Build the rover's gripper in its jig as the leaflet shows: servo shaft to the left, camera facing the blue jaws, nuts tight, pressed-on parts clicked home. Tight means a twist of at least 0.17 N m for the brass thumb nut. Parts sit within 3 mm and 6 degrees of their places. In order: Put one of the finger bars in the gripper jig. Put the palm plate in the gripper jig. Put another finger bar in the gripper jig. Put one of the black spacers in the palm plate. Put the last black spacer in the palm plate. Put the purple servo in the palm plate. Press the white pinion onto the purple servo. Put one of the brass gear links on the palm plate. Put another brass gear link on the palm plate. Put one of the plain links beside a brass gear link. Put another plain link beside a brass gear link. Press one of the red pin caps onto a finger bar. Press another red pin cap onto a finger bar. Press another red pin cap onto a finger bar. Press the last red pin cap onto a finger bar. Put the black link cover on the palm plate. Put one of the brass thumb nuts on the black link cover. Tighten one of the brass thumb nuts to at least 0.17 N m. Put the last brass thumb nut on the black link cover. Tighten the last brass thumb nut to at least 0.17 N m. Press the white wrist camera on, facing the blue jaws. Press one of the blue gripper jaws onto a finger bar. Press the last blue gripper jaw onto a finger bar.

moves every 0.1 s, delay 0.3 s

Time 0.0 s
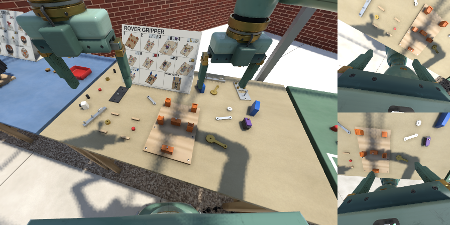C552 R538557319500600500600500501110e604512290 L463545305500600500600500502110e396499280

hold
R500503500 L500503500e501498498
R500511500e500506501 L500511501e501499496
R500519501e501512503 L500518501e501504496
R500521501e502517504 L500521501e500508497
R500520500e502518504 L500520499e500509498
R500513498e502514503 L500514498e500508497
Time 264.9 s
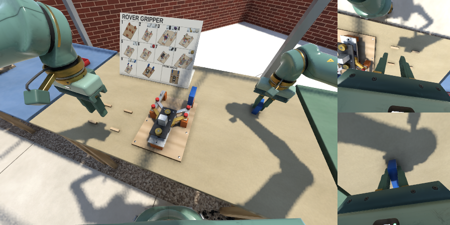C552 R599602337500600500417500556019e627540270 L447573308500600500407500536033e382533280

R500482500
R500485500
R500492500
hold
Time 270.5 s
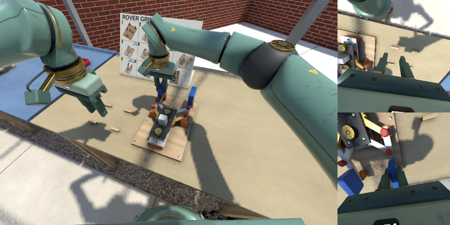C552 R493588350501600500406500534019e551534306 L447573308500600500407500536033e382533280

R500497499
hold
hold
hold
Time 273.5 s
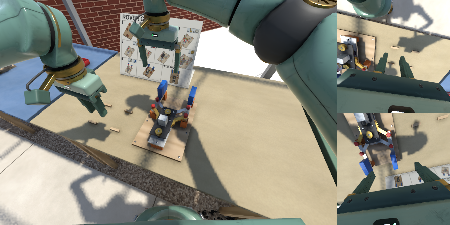C552 R494561350501600501406500534110e548517303 L447573308500600500407500536033e383533280

R500499499
hold
hold
hold
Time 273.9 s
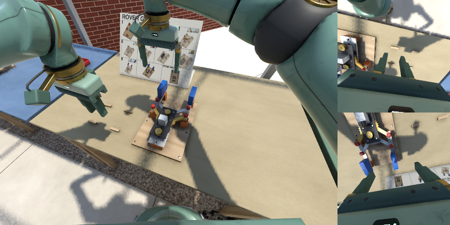C552 R494562349500600500406500534110e548518303 L447573308500600500407500536033e382533280

hold
hold
hold
hold
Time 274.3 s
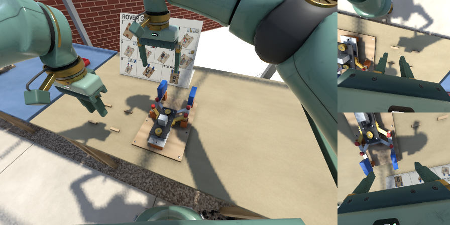C552 R494561349500600500406500534110e548517303 L447573308500600500407500536033e382533280

hold
hold
hold
hold
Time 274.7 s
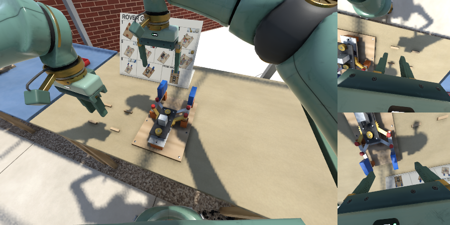C552 R494561349500600500406500534110e548517303 L447573308500600500407500536033e382533280

done
